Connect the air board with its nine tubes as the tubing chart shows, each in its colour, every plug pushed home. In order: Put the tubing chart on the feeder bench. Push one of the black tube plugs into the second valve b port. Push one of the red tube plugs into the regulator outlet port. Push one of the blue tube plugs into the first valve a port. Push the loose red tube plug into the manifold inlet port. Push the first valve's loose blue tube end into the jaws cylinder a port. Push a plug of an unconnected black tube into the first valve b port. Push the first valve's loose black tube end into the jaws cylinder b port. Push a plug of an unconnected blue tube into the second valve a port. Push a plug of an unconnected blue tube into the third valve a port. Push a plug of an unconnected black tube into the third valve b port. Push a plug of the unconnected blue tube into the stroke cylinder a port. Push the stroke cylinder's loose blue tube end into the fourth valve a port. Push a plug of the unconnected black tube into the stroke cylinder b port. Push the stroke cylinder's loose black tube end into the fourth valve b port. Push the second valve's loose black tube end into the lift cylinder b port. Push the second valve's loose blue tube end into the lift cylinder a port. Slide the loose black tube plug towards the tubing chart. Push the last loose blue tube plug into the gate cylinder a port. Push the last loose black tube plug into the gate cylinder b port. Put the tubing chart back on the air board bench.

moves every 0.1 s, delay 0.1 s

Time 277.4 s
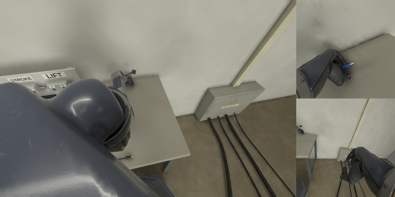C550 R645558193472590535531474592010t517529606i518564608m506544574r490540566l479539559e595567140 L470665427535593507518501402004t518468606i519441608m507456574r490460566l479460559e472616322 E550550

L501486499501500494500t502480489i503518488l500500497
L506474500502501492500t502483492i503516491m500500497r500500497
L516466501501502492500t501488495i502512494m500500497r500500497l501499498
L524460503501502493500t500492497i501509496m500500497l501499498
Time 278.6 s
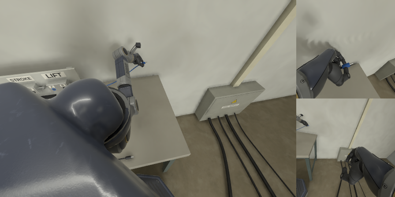C550 R644558193472590535531474592010t517529606i518564608m506544574r490540566l479539559e595567140 L494619430560579510514501401002t517466606i518442608m507456563r490459557l478459552e478610328 E550550

L511450497503496491500t502491496
L510448497503495491500
L507447497502495491500r500499499
L506447497503495491500
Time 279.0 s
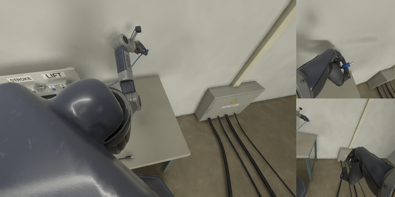C550 R644558193472590535531474592010t517529606i518564608m506544574r490540566l479539559e595567140 L501593429570569518522503402002t518466606i518442608m507455563r490458556l478458551e481607332 E550550

L506447497503494491500
L505448496503494491500
L505448496503494491500
L505449496502494492500
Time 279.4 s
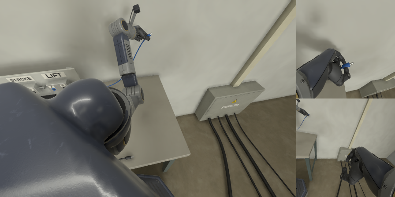C550 R644558193472590535531474592010t517529606i518564608m506544574r490540566l479539559e595567140 L504569428577557527531504405002t518466606i518442608m507455563r490457556l478458551e484600337 E550550

L505448495502494492500
L506448493503494491500
L508449490503495491500
L512451486503495491500e510481507
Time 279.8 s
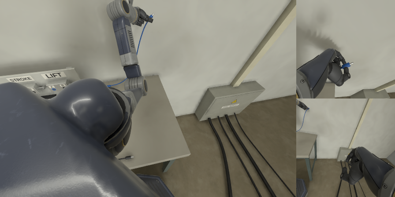C550 R644558193472590535531474592010t517529606i518564608m506544574r490540566l479539559e595567140 L507546426581546537540502409002t518466606i518442608m507455563r490457556l478458551e488591342 E550550

L514454481504495492500
L517457476504495493500
L520459473503496493500
L523463470503497493500
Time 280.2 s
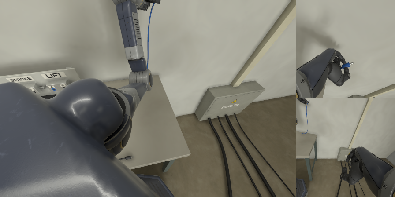C550 R644558193472590535531474592010t517529606i518564608m506544574r490540566l479539559e595567140 L514525417583534545548502412002t518466606i518442608m507455563r490457556l478458551e494583344 E550550

L524467466503497494500
L524471463502498494500
L523474461502499495500t501490495i502511493
L523478461503499496500t502488494i503513492e517490495
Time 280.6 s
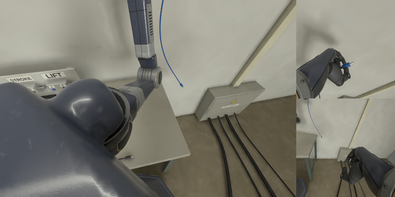C550 R644558193472590535531474592010t517529606i518564608m506544574r490540566l479539559e594567140 L525511402583523550551500414002t518466606i518442608m507455563r490457556l478458551e503577343 E550550

L525480461503498496500t502485492i503515490e518491494
L527481461502498496500t502483491i504517489e520489493
L528480460502499496500t502484492i504516490e524486490
L527480459502499496500t502484491e524484489
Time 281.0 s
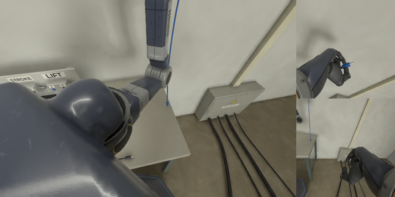C550 R644558193472590535531474592010t517529606i518564608m506544574r490540566l479539559e594567140 L538502384583516553554500416002t518466606i519443607m507455563r490457556l478458551e512572340 E550550

L525480460502499496500m500500499l500500499e522483489
L521481465502499497500t501489495i502512494m500499499r499499499l500499499e518482490
L517485473502500498500t501492496i502509495
L510491484501500498500
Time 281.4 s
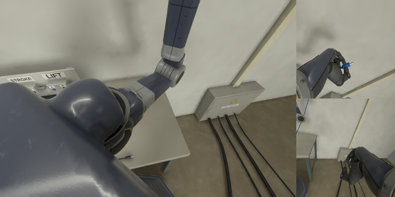C550 R644559193472590535531474592010t517529606i518564608m506544574r490540566l479539559e594567140 L549493368583510555555500417002t518466606i518442608m507455562r490457555l478458550e521565336 E550550

L503497494
Li502510494r500500501
hold
hold
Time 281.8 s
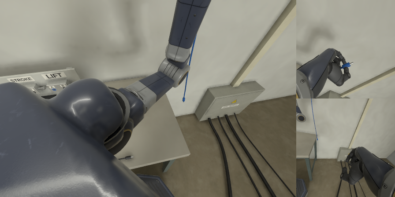C550 R644559193472590535531474592010t517529606i518564608m506544574r490540566l479539559e594567140 L551492365583509555555500417003t518466606i519442608m507454562r490457555l478457550e524563334 E550550

hold
hold
L497499500
hold
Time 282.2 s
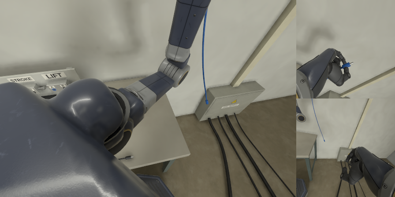C550 R644559193472590535531474592010t517529606i518564608m506544574r490540566l479539559e594567140 L551492365583509555555500417003t519466606i519442608m507454562r490457556l478457550e524563334 E550550

hold
hold
hold
hold
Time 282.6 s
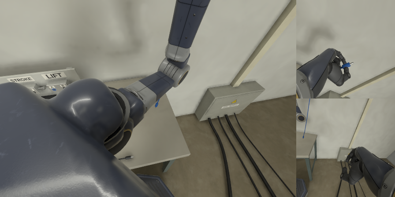C550 R644559193472590535531474592010t517529606i518564608m506544574r490540566l479539559e594567140 L551492365583509555555500417003t519466606i519442608m507454562r490457556l478457550e524563334 E550550

hold
hold
B499500501
B493502505
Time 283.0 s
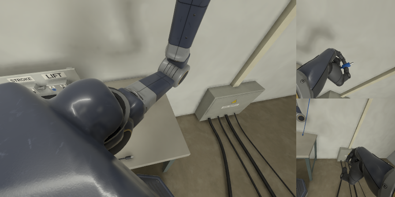C550 R644559193472590535531474592010t517529606i518564608m506544574r490540566l479539559e594567140 L551492365583509555555500417003t519466606i519442608m507454562r490457556l478457550e524563334 E550550

B483504512
B472506520
B462508527
B454510534
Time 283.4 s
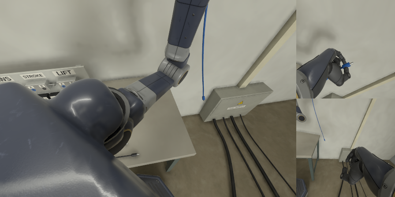C550 R643559192472589535531474592010t517529606i518564608m506544574r490540566l479539559e593567139 L550492364583509555555500417003t519466606i519442608m507454562r490457556l478457550e525562334 E550550

B447511539
B442512542
B439512544
B438512546
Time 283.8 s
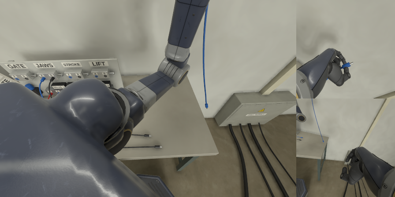C550 R644559192472590535531474592010t517529606i518564608m506544574r490540566l479539559e594568139 L550492364583509555555500417003t519466606i519442608m507454562r490457556l478457550e524562333 E550550

B439512545
B442512542
B447511538
B454510533
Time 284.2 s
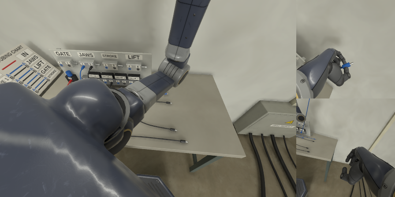C550 R644559192472590535531474592010t517529606i518564608m506544574r490540566l479539559e595567140 L551492365583508555555500417002t519466606i519442608m507454562r490457556l478457550e525563334 E550550

B463508527
Lt501492497m500501501l500501501 B473506520
B484504512
B494501505
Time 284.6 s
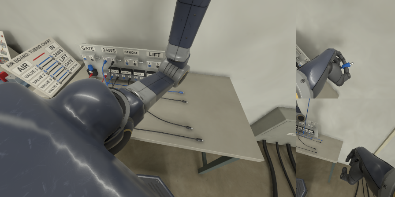C550 R645558193472590535531474592010t517529606i518564608m506544574r490540566l479539559e596567141 L551492365583508555555500417002t519466606i519442608m507455562r490457556l478458551e527563334 E550550

hold
hold
hold
hold
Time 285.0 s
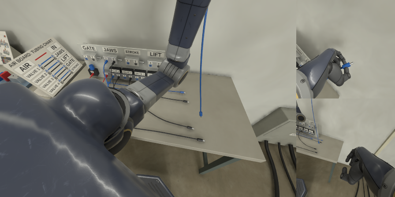C550 R645559193472590535531474592010t517529606i518564608m506544574r490540566l479539559e594567140 L551492365583509555555500417002t519466606i519442608m507455563r490457556l478458551e523563333 E550550

hold
hold
hold
hold
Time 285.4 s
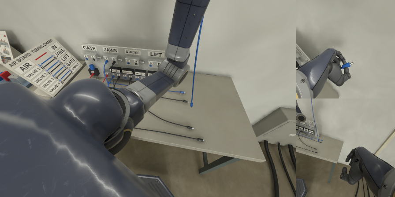C550 R644559193472590535531474592010t517529606i518564608m506544574r490540566l479539559e594567140 L551492365583508555555500417002t519466606i519442608m507455563r490457556l478458551e525563334 E550550

hold
hold
hold
hold
